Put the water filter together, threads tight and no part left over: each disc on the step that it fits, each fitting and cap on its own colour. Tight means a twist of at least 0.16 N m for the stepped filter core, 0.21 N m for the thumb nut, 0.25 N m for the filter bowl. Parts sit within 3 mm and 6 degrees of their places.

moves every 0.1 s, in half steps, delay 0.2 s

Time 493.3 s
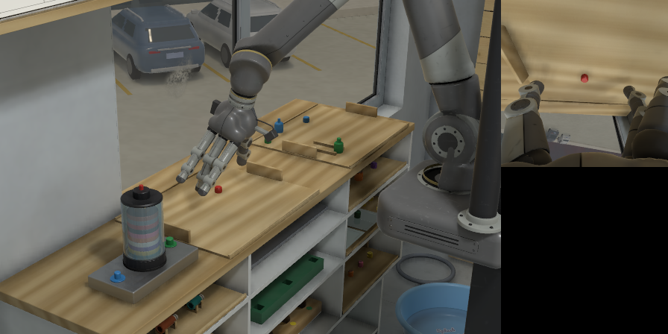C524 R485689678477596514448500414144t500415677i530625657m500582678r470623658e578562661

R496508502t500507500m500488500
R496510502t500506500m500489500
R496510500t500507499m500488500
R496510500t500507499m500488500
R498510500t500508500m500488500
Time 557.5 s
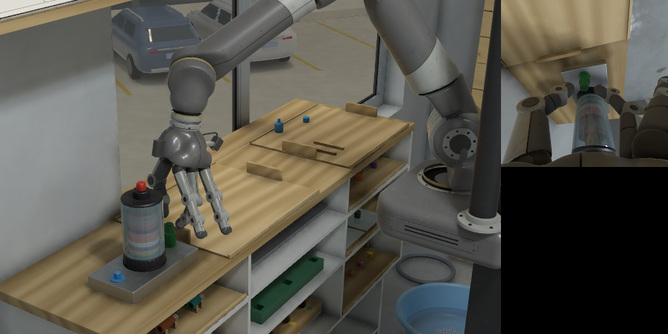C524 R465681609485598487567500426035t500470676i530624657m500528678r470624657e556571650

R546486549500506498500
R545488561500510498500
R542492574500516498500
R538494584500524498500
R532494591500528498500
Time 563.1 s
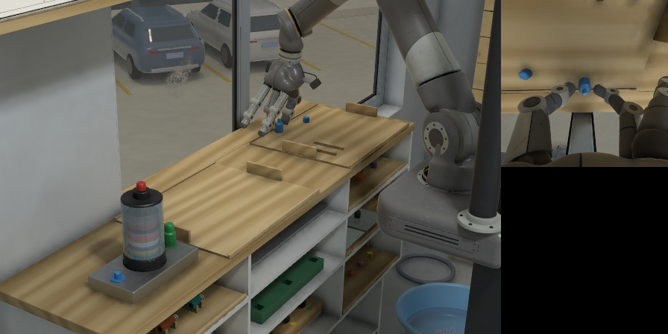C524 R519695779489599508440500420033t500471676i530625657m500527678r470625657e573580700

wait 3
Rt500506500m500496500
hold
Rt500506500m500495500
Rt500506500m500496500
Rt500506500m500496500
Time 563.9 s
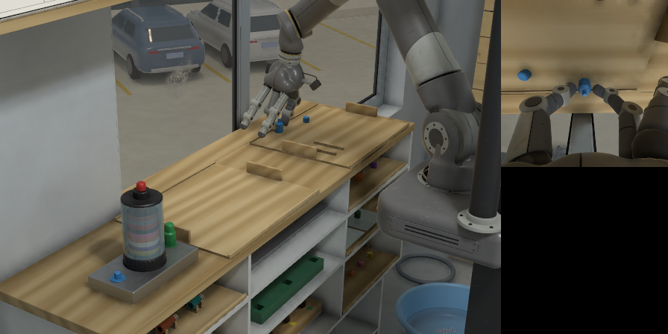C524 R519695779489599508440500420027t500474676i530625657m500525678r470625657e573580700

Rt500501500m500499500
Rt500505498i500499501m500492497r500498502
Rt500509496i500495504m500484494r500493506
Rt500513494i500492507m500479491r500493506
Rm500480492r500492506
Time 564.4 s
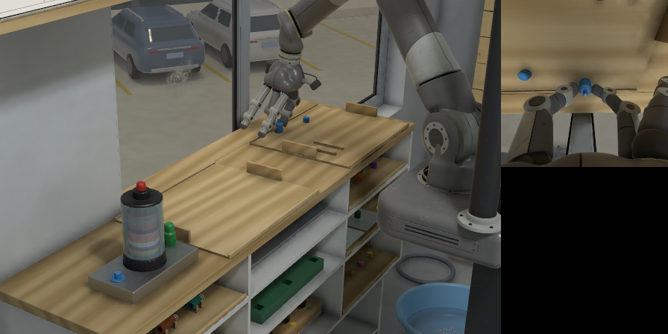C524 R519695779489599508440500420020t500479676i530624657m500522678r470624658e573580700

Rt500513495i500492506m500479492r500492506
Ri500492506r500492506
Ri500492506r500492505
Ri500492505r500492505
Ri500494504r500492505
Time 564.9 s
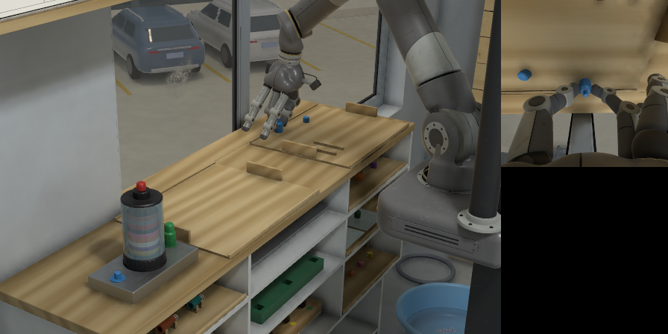C524 R519695779489599508440500420018t500480675i530613667m500521677r470612667e573580700

Ri500497502r500492505
Ri500497502r500492505
hold
Ri500499500
R500494500
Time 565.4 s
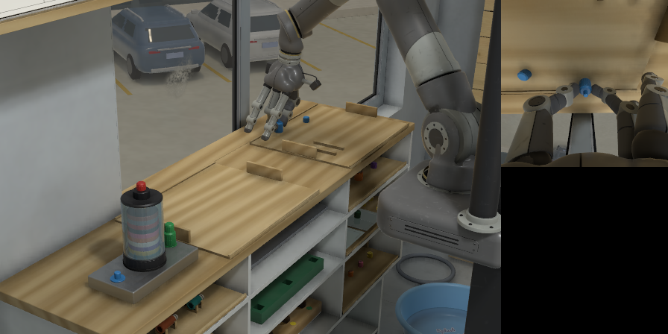C524 R519695779489599508440500420018t500480675i530605672m500521677r470600674e573580700

R500484498i500499500
R502470496i500496502r500500499
R501454490
R500448478i500495502
R498452462500498500500r500497501
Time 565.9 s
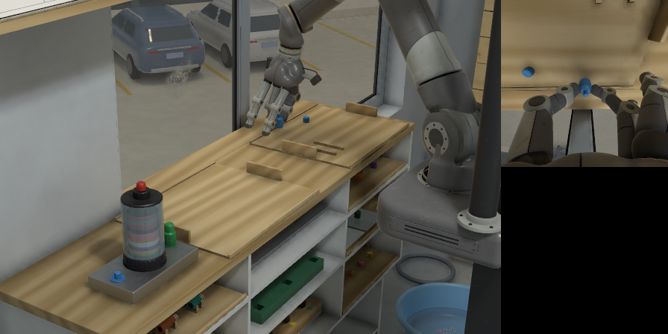C524 R520690779488599508440500420018t500480675i530602673m500521677r470597676e573579699

R496466442i500496501
R491482420500498500500i500496502
R488492407500496498500
R487494399500496498500
R488494397500496500500
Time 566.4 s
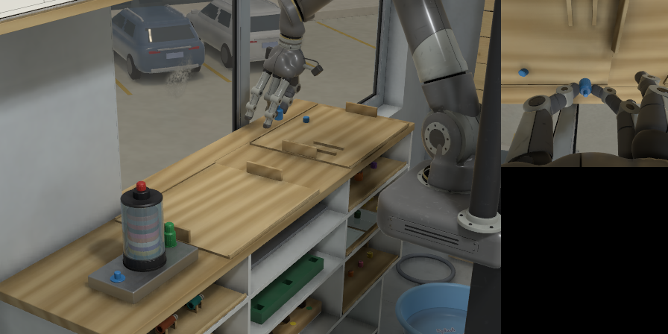C524 R518681760488599509442500418018t500480675i530595676m500521677r470595676e579568684

R492492396
R492492396498496498500
R488494395498496498500
R484494395498496500500
R484496395498496500500
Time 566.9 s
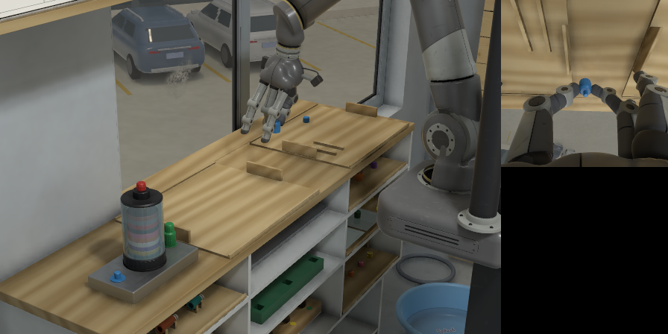C524 R516679734488599509445501417018t500480675i530594677m500521677r470595676e585562671

R482496395
R480494396498496498500
R484492395
R487494399500496500500
R487494399
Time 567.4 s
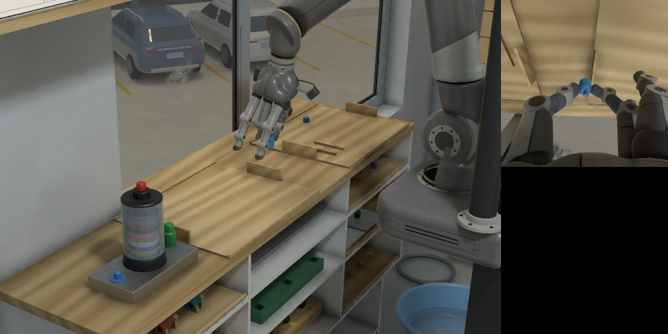C524 R512678704488599508447500415018t500480675i530594677m500521677r470595676e592558658

R484494397498498500500
R480496394
R478498394498498500500
R478498394498496500500
R482500393
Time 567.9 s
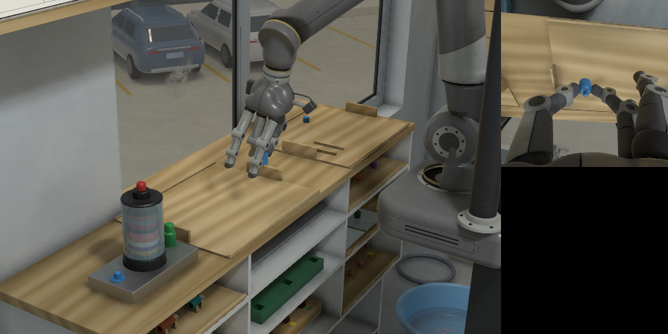C524 R507676675487599508449501414017t500480675i530594677m500521677r470595676e597557650

R482500393
R480498396498498500500
R478500398
R478504398500496500500
R476504396
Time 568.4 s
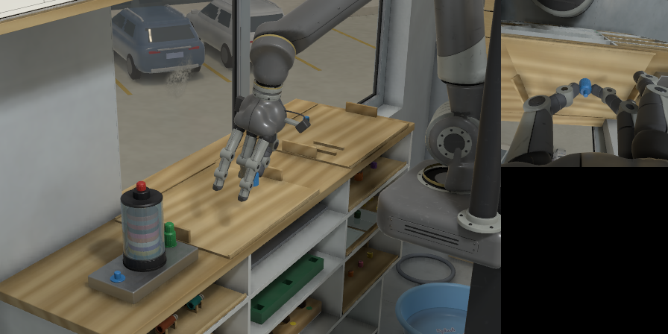C524 R502676645487599508451500413017t500480675i530594677m500521677r470595676e596557647

R476504392498498500500
R472502392
R470502397498502500500
R469504399498504500500
R465504403498508500500
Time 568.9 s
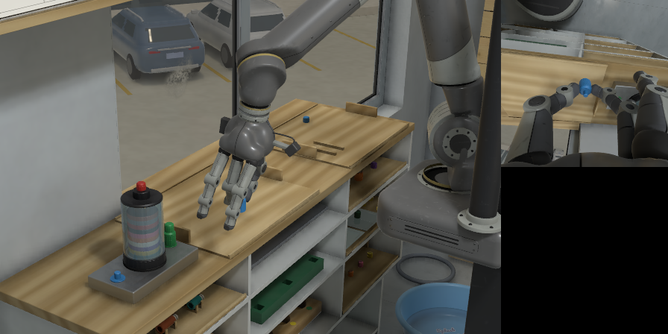C524 R495677616487599508452501412017t500480675i530594677m500521677r470595676e584559645

R459502404498514500500
R453502403500520500500
R449500403500524502500
R447498407498526502500
R446500413498528502500
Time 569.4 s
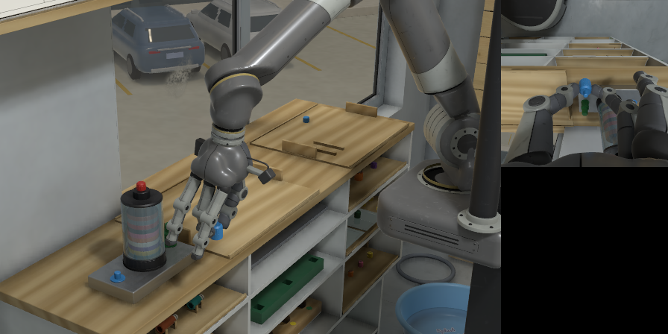C524 R483678585490599510438501422017t500480675i530594677m500521677r470595676e561569636

R445504420500532502500
R446508434500532502500
R451508455498532502500
R455506477498532502500
R459506491498530502500
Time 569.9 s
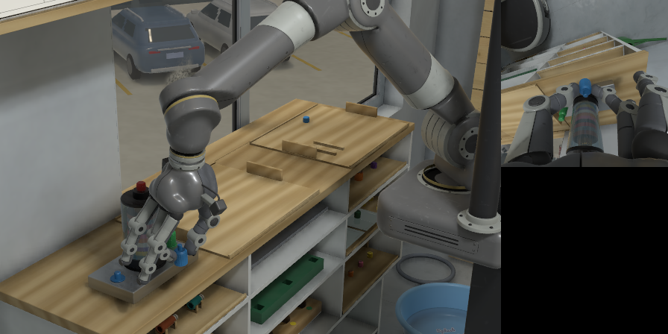C524 R469679566492599513419501442017t500480675i530594677m500521677r470595676e547581623

R461506494498530500500
R461506496500530500500
R459506495500530502500
R457506495500530502500
R460504498500528500500
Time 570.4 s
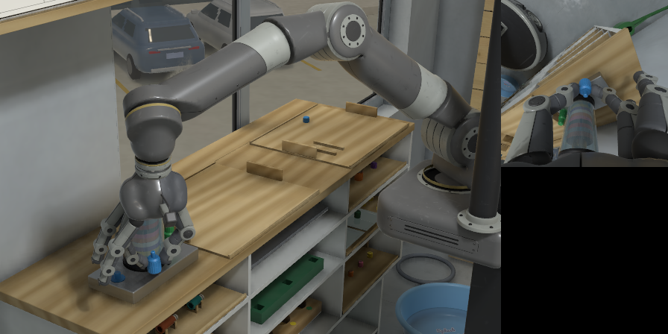C524 R458680563496599514405501469017t500480675i530594677m500521677r470595676e539593614

R464506500500526500500
R470506503500524502500
R479506508500522502500
R485506512500520500500
R487506513500516500500
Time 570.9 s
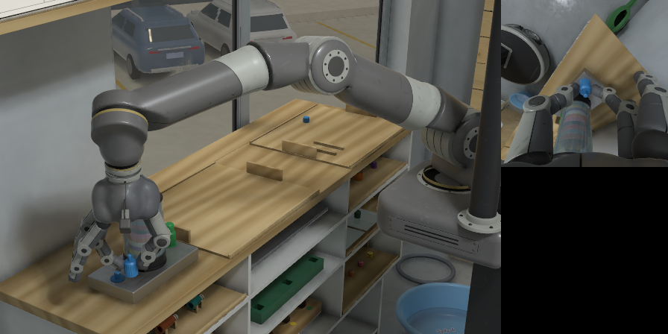C524 R447682564500599515400500497017t500480675i530594677m500521677r470595676e531608608

R488506515500514502500
R486504518500514502500
R486504520500516500500
R488508517500516500500
R490506515500514500500
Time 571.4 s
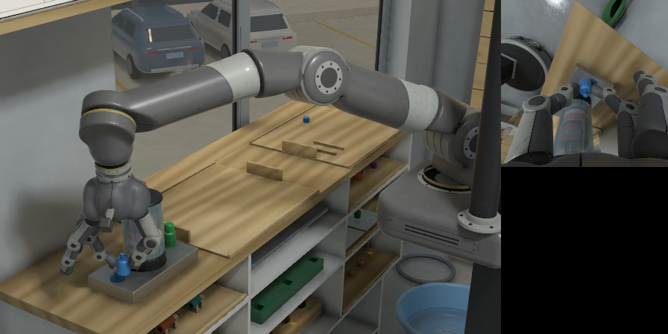C524 R444684568502599515401500512017t500480675i530594677m500521677r470595676e528613608

R490504515500512500500
R491504513500510500500
R493502511500510500500
R495500509
R496502504500504500500
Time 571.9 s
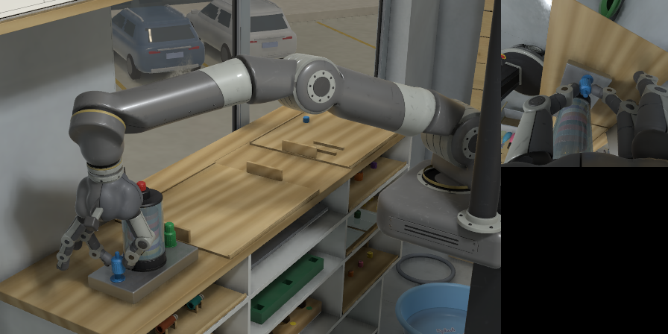C524 R441685572504599514403500524017t500480675i530594677m500521677r470595676e526616609

R498502502
hold
hold
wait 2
R502500500500500504500
R502498500503500506500
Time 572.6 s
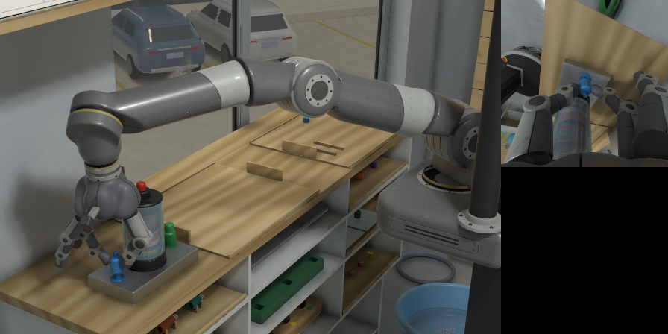C524 R440685573504599514403500526017t500480675i530594677m500521677r470595676e526617609

hold
R500500500502500504500
hold
hold
R500500500
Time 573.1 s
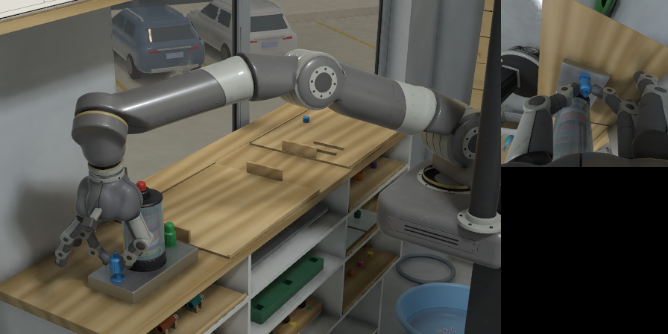C524 R440685573500599516404496526017t500480675i530594677m500521677r470595676e527614609

R502504500
R502504500t500512496
R500504500
hold
R500502500
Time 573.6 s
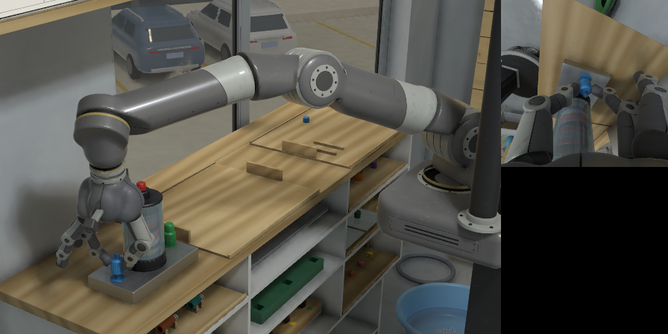C524 R441686572500599516404496526017t500480675i530594677m500521677r470595676e527613609

R500502500
R500504500
R500504500
hold
R502504500
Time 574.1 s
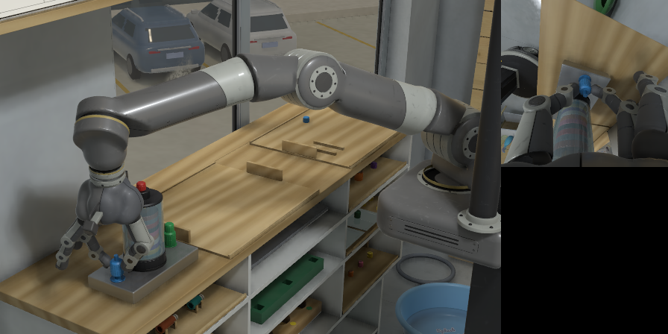C524 R441687572500599516404496526017t500480675i530594677m500521677r470595676e527614609

hold
R500506502
hold
R500502500
R500502500
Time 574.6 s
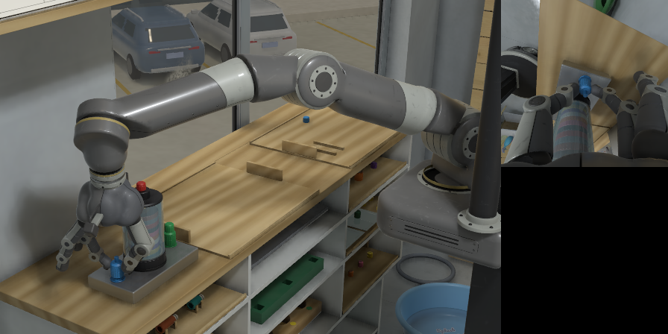C524 R441688573500599516404496526017t500480676i530594677m500521677r470595676e527614609

R502504500
hold
R500502500
R500502500
R500504500
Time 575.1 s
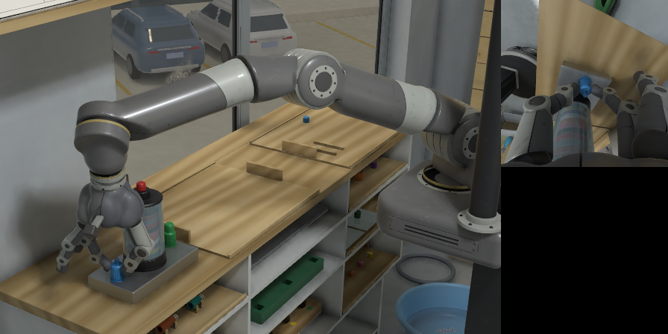C524 R441689573500599516404496526017t500480676i530594677m500521677r470595676e527614609

hold
R502502502
R502504502
R502506500
hold
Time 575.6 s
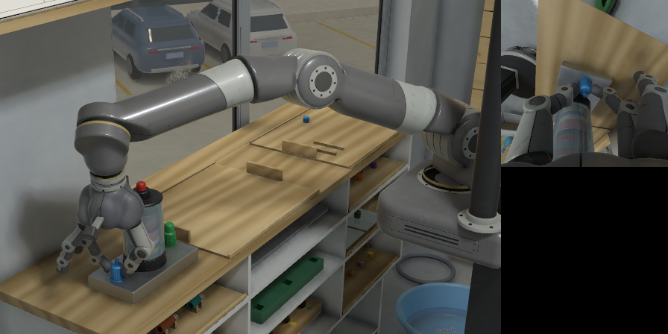C524 R441689573500599516404496526017t500480675i530594677m500521677r470595676e527614610

R500500500
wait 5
R502500500
R502498500
hold
R502496500
hold
R500494500
hold
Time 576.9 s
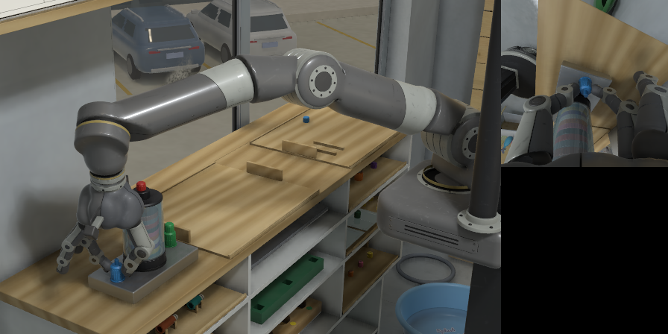C524 R441689573500599516404496526017t500480675i530594677m500521678r470595676e527614610

hold
hold
hold
hold
R502498500
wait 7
Rt500508497m500485494
Rt500502499m500495498
Rt500499500m500501500
Rt500498500m500502500
R500500500t500497500m500503500
Rt500494500i500502499m500504500r500502499
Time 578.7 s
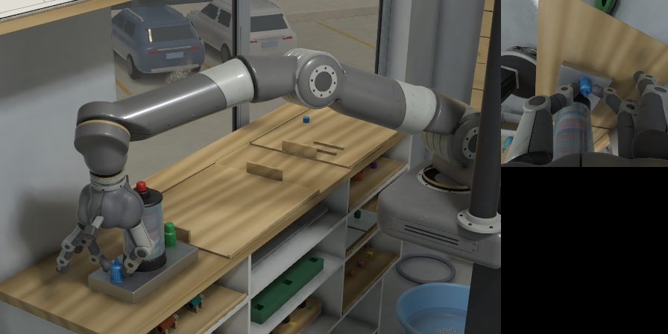C524 R441689573500599516404496526021t500479676i530594677m500523678r470595676e527613610

R500500502t500491500i500516491m500506500r500515492
Rt500493500i500517491m500504500r500517491
Ri500517490m500502500r500517490
Rt500498500i500516489r500515490
Ri500513490r500513490
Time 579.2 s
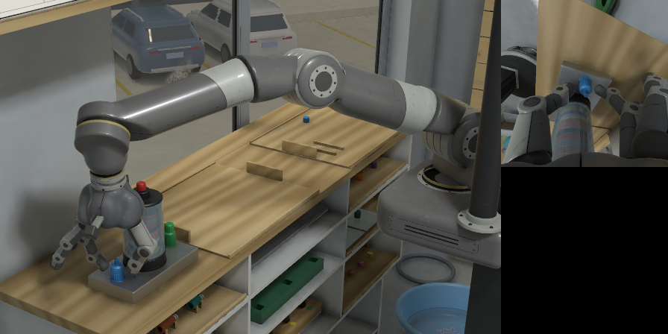C524 R441689573500599516404496526035t500470676i530611668m500529678r470610668e527614610

Ri500509492r500510492
Ri500504496
Ri500504497
hold
R500496500
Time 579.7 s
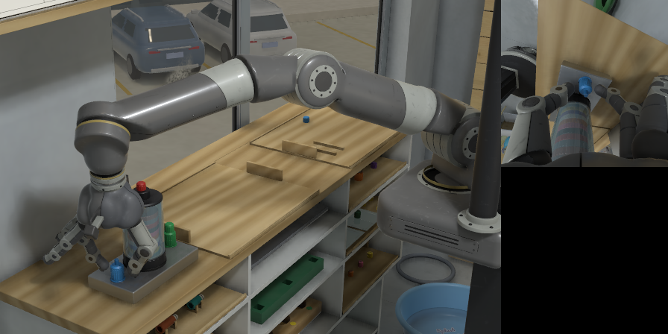C524 R441689573500599516404496526036t500470676i530620661m500529678r470624658e527614610

R502484498i500502498
R502472496500500498500
R499464494
R497464494498500498500
R501470492498494498500
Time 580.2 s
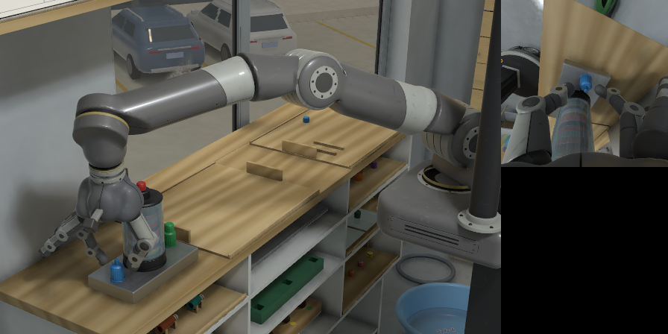C524 R441685572501599516403497526036t500470676i530625656m500529678r470624657e527614609

R507478489500488498500
R514486482500484498500
R520492478500478498500
R523494475500472498500
R527492473500470498500
